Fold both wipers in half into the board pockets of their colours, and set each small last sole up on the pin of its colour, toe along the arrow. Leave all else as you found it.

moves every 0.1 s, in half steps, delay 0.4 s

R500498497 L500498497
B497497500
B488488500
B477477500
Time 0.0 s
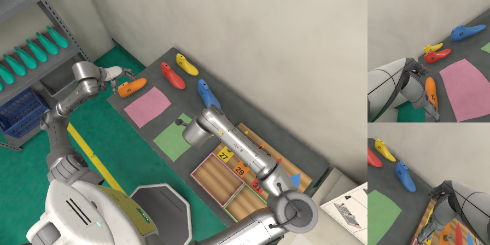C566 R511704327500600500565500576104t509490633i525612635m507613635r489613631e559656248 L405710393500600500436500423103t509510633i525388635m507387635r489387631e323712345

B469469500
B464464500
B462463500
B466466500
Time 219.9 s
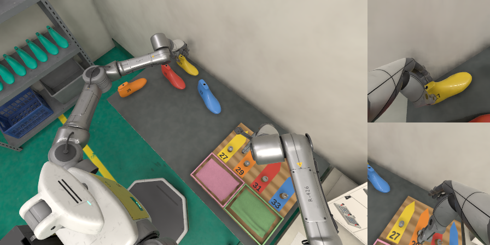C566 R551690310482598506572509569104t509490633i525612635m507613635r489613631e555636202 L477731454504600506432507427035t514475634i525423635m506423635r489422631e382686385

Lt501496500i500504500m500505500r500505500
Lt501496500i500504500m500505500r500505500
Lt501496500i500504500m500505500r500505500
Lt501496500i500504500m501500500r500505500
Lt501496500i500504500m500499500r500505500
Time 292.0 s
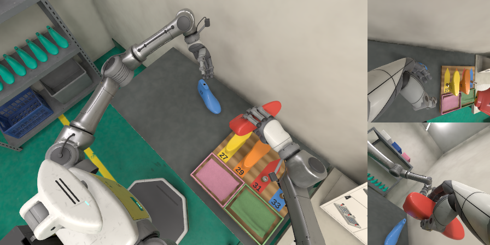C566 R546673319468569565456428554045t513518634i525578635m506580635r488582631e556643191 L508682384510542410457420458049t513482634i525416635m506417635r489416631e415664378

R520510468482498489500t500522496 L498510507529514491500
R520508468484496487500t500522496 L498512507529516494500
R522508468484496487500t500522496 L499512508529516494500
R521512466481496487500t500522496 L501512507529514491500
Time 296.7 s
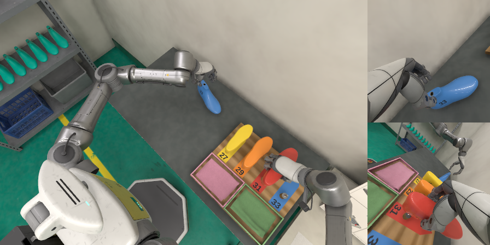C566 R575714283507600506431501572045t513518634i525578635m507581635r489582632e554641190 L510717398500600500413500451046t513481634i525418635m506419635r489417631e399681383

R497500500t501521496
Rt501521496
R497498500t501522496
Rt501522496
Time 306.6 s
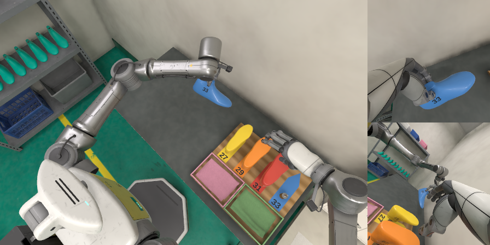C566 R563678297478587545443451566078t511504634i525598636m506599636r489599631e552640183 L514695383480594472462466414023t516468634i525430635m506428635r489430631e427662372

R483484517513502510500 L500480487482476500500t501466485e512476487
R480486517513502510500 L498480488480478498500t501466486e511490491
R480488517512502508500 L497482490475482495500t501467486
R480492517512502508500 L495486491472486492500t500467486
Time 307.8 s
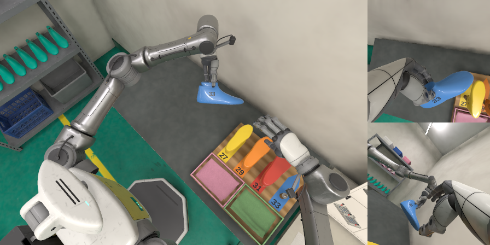C566 R553669309464565567458424550078t511504634i525598636m506599636r489599631e554645184 L516685374506566425497425434022t516467634i525430635m507428635r489430631e427654370

R480492517509502508500 L495486488468488490500t499467486
R479492518512502508500 L495488488468486490500t499467486m500513495
R479494518512502508500 L495488488470486489500t499467486
R479494518512502508500e507508520 L495488488470488489500t499467486
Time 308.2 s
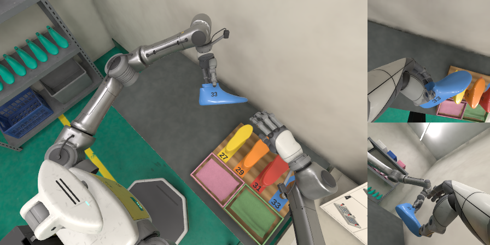C566 R549667314461556573464418544078t511504634i525598636m506599636r489599631e555647185 L516682371518548414496413451022t516467634i524430635m507428635r489430630e423658373

R480492517512502508500 L494488487468488490500t499467486e478528511
R479492518511502509500 L494488487468488490500t499468486e481536511
R479494518511502509500 L495488485470488489500t499468486e481546508
R480494517511502507500 L495490485470488489500t499468486r500504499
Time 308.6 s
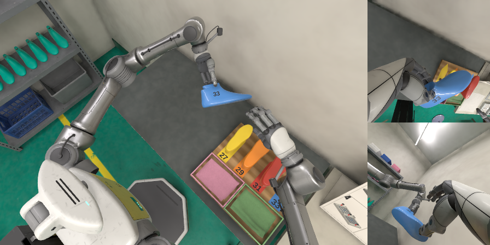C566 R545666318458547578470412538078t511504634i525598636m506599636r489599631e556650187 L516679368530526408494404472021t516467634i524430635m507428635r489430630e417664377

R482492518511502507500 L497488487471488491500t499468486
R479490518512502508500 L495488485471488491500t498468486
R482494516509502508500 L499490483474490491500t498468486
R486496512507502505500 L502490480478492493500t498468486
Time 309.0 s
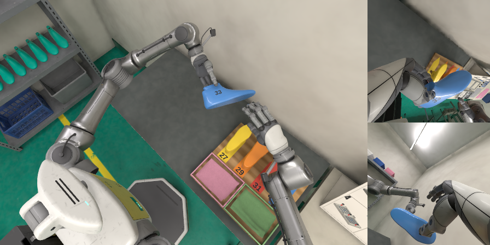C566 R541665323456536582478407529078t511504634i525598636m506599636r489599631e558652191 L517676365540499408488401496022t516467634i524430635m507428635r489430630e410675380

R490498506505500503500 L505488475486494493500t498468486
L508490472495498497500t498468486
L509490477t498468486r500504499
L507490481t498468486
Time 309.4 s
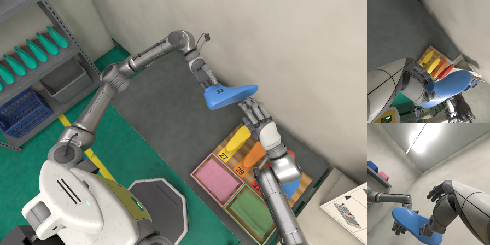C566 R538663326456528585483404523078t511504634i525598636m506599636r489599631e559655194 L517674362547481414483402512021t516467634i524430635m507428635r489431631e406681381

L502492487t498468486
Lt498468486r500505499
L497498500497500497500t497468486
Lt497468486
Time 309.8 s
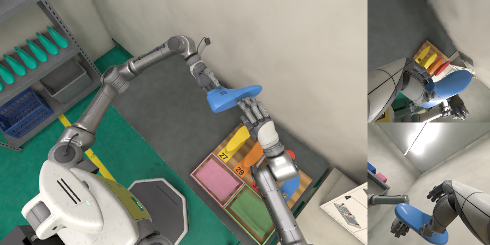C566 R537663327455526586484403521078t511504634i525598636m506599636r489599631e559656195 L520672357548476416481403517021t516467634i524430635m507428635r489431631e406683381

Rt500498500i500501500m500501500r500501500 Lt497468486
R485508507505506503500t500497500i500502500m500502500r500502500 Lt497468486
R467526523515516511500t500499500i500501500m500501500r500501500 Lt497468486
R463532537513516510500 L496496498t497468486
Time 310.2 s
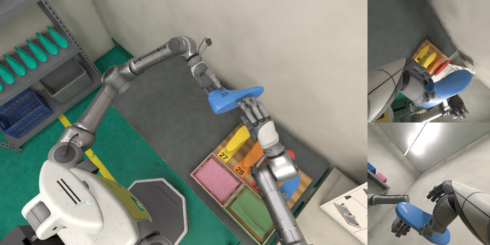C566 R537663327455526586484403521078t511504634i525598636m506599636r489599631e559656195 L520672356548475416480404518021t516467634i524430635m507428635r488431631e406683381

R470520544505508503500t500499500i500501500 Lt497468486
R477510544r500499500 Lt497468486r501505498
R480504535t500504500i499498500m500499499r500497500e506508544 Lt497468486
R484502524t500500499i500499500m500499500r500498500e503500534 Lt496468486
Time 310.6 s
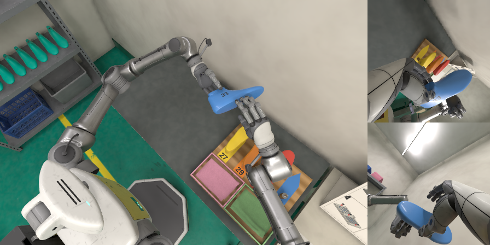C566 R534665330459519589489402516082t511502634i525600636m506600636r489600631e560659198 L520672356548475416480404518021t516467634i524430635m507428635r488431631e406683381

R489500515t501503500i500497500m500497500r500498500e502504524 Lt496468486
R494500508t500504500e502508514 Lt496468486
Rt500513500i499493500m500495499 Lt496468486r500504499
Rt500501500i500499500m500499500 Lt496468486
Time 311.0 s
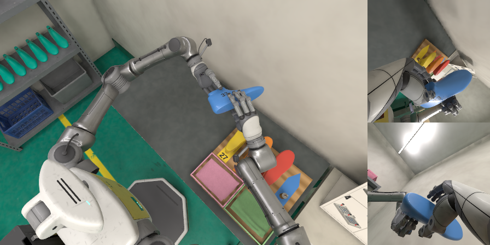C566 R530669339462516591492401514082t511502634i525600636m506599635r489599631e562663207 L520672356548475416480404518021t516467634i524430635m507428635r489431631e406683381

Rt500499500 Lt496468486
Rt500499500i500499500m500497501r500496500 Lt496468486
Rt501504500i500496500m500495500r500495500 Lt496468486
Rm500495500r500495500 Lt496468486
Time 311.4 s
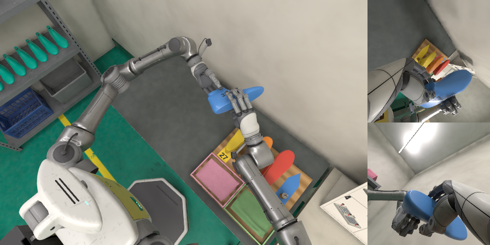C566 R528669342462517591492401514068t512511634i525594636m506595635r489597631e562663209 L520672356548475416480404518021t516467634i524430635m507428635r489431631e406682381

Rt501504500i500496500m500495500r500495500 Lt496468486
Rt501504500i500496500m500495500r500495500 Lt496468486
Rt501504500i500496500m500495500r500495500 Lt495468486
Rt501504500i500495500m500495500r500495500 Lt495468486
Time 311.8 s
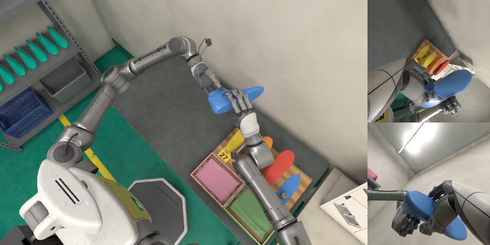C566 R528669342462517591491401514067t512510634i525594636m506593636r489594631e562663209 L520672356548475416480404518021t516467634i524430635m507428635r489431631e406682381

Rt501504500i500495500m500495500r500495500 Lt495468486
Rt500499500i500495500m500499500r500495500 Lt495468486
Ri500495500r500501500 Lt495468486r500505499
Ri500494500r500501500 Lt495468486
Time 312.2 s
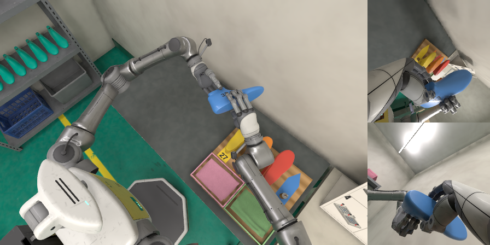C566 R528669342462517591491401514055t513515634i525588636m506586636r489587631e562663209 L520672356548475416480404518021t516467634i524430635m507428635r489431631e406682381

R497498500i500498500 Lt495468486
Rt501508499i500496499m500497499r500499500 Lt495468486
Rt501516498i499492498m500495499r500498500 Lt495468486r500506498
Rt501521497i499488498m500493499r500497500 Lt497470488i499518494m499512496r500505498
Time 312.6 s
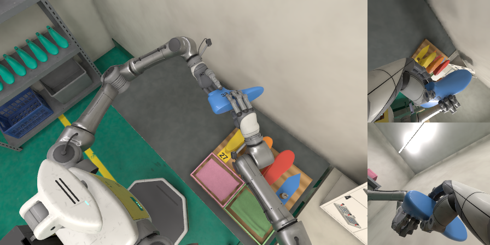C566 R528669342462517591491401514053t513515634i525583636m506584636r489585631e562663209 L520672356548475416480404518021t516467634i524430635m507428635r489431631e406682381

Rt501520497i499488498 L496498498500500500500t497485495i500509497m499506498r500503499
Rt501520497i499487498m500492499r500497500 Lt500500499i499500500m501500500r500499500
Rt501521496m500493498 Lt500501500i499499500m500499500
Rt501521496 L497496500r500499500
Rt501521497r500497499 Lt500501500i500499500m500499500r500499500
Rt501522497 Lt500501500m500499500r500498500
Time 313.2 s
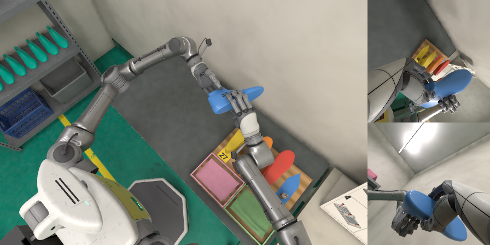C566 R528669342462517591492401514049t513517634i525581635m506583636r489584631e562663210 L520672356548475416481403517022t516468634i525430635m507428635r489431631e406682381

Rt501522496 Lt499505500i500496500m500495500r500494500
Rt501522496m500495499 L497498497t499509500i500491500m500492499r500491500
Rt501522496 Li501490500m499492499
Rt501523496i499490498r500499500 Li501494500m499498499
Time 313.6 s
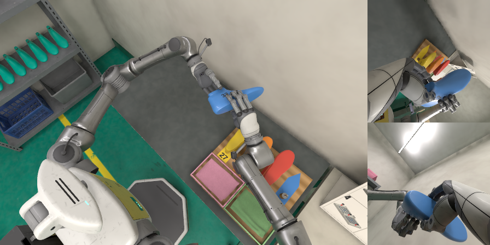C566 R529669342462516591492401514049t513516634i525580635m506582635r489583631e562663209 L520672356548475416480404517026t515469634i524427635m507426636r489429631e406682381

Rt501523496 Li501500500m500502500
Rt501523496 Lt499503501i500501501m500501501r500498500
Rt501523496 L492500506m500499501r500497500
Rt501523496 L486502517i500501500m500499500r500499500
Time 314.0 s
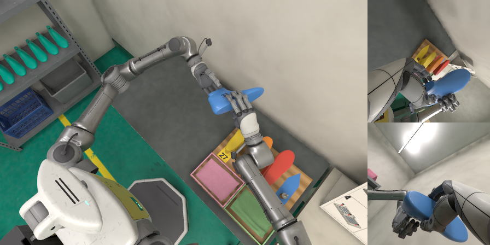C566 R529669342462517591492401515049t513515634i525579635m506581635r489583631e562663209 L520672356548475416480404517042t514477634i524418635m507418635r489421631e406682381

Rt501523496 L479506528t500502500i500499500m500498500r500498500
Rt501523496 L476510536t500499500i500501500m500501500r500501500
Rt501523496 L473510539t500502500i500498500m500497500r500497500
Rt501523496 L473510539m500498500
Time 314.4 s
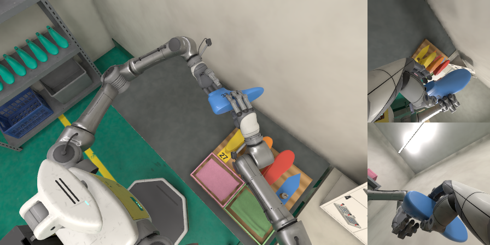C566 R529669342462517591492401515049t513515634i525579635m506581635r489583631e562663209 L520672356548475416480404517046t513480634i525417636m507419636r489418631e406682381

Rt501523496 L479506528
Rt501523496 L489502512i500499500
Rt501523496
Rt501523496
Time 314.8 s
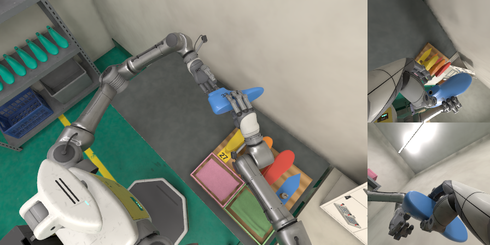C566 R528669342462517591492401515049t513515634i525579635m506581635r489583631e562663209 L515674365548475416480404518048t513481634i525417636m507417635r489416631e402683382

Rt501523496
Rt501523496
R499496496t501523496m500496499 L496498498t500501500i500499500m500499500r500499500
R507496486496500495500t500523496 L490498498503502497500
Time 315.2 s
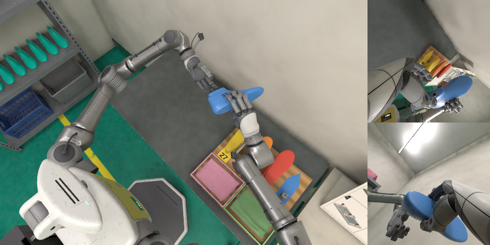C566 R529669342462517591492401515049t513515634i525579635m506581635r489583631e562663209 L513675368548475416480404517050t513483634i525416636m507416635r489415631e402684382

R516496473489498491500t500523496i500490498 L483498499506504498500t500501500i500499500m500499500
R527496458483496486500t500523496 L474498501512506498500t500502500i500498500m500498500r500498500
R537498450479496484500t500523496 L467498502513506497500i500499500m500499500r500499500
R542498448476496484500t500523496 L467496502513506497500t499504500i500497500m500497500r500497500
R542498448474494482500t500523496 L467498504513508497500t500501500i500499500m500499500r500499500
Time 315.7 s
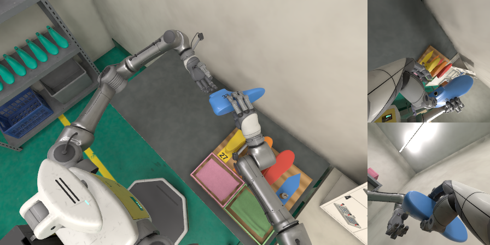C566 R531670339462522590488402518049t513515634i525579635m506581635r489583631e562661206 L512676368547476415479403516052t513483634i525415636m507415635r489414631e401684382

R541498449477494483500t500523496 L467498504516508497500t499504500i500496500m500496500r500496500
R539498451477494483500t500523496r500498500 L469498503516508497500t500501500i500498500m500498500r500499500
R538498449476494481500t500523496e485462479 L467498502513508497500t499504500i500496500m500496500r500496500
R541498447476494481500t500523496e484464482 L466498503513508497500t500502500i500498500m500498500r500498500
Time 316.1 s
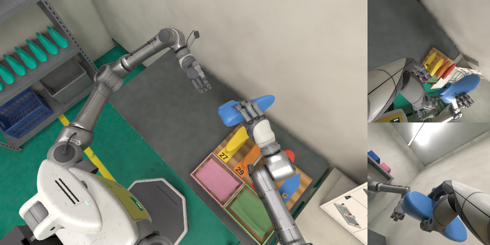C566 R539671329463539584477408533049t513515634i525579635m506581635r489583631e560655196 L506676368543483411478403508057t513486634i525413636m507413635r489412631e398682383

R543502445474494482500t500523496e487472485 L466498503515508495500t499504500i500496500m500496500r500496500
R544506441474494482500t500523496e488476489 L467498502515508495500i500498500m500498500r500498500
R547510438473494481500t500523496 L467498502513508497500t499504500i500496500m500496500r500496500
R550514436472494479500t500523496 L466498500513508497500
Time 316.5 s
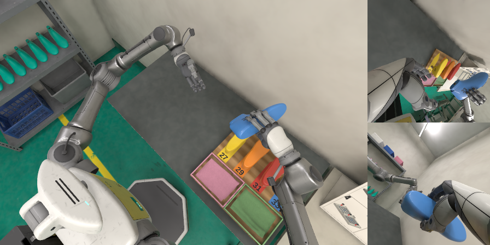C566 R548672318466558574464420547049t513515634i525579635m506581635r489583631e556648188 L499676369537492407476403499063t512489634i525409636m507409635r489409631e394681384

R552514435473494481500t500522496 L467498502515508495500t499504500i500496500m500496500r500496500
R549512434473494481500t500522496 L467498502514508498500i500497500m500497500r500497500
R548512436472494479500t500522496 L467498502514508498500t500503500i500497500m500497500r500497500
R548512436472494479500t500522496 L466498500515508495500t500503499i500496500m500496500r500497500
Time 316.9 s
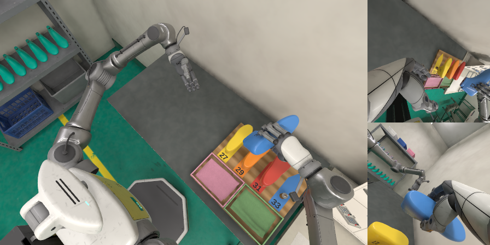C566 R559676304473576559452436560049t513515634i525579635m506581635r489583631e553642183 L492676370532501405473404490071t511493634i525405636m507405635r489405631e389680385

R548514436472494479500t500522496 L464498501515510495500t500503499r500497500
R548514436472494479500t500522496m500495499e500486513 L466498503513508497500t499504500i500497500m500497500r500496500
R548516436473494481500t500522496e501484517 L466498503513508497500i500498500m500498500
R546516440473494481500t500522496 L466498503513508497500
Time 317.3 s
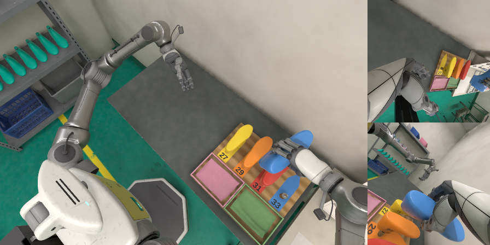C566 R571681289484589542441457569048t513516634i526579635m506582635r489583631e551640181 L485677370526511404470406481079t511496634i525401636m507401635r489401631e384678385

R539522451474494482500t500522496 L466498503513508497500t500502500i499497500m500497500r500498500
R530528464479494484500t500522496 L466498500515508495500t500503500i499496500m500496500r500497500
R519536476484496487500t500522496 L467498502513508497500r500497500
R510540487488496492500t500522496 L466498503514508498500t500503500i500498500m500497500r500497500
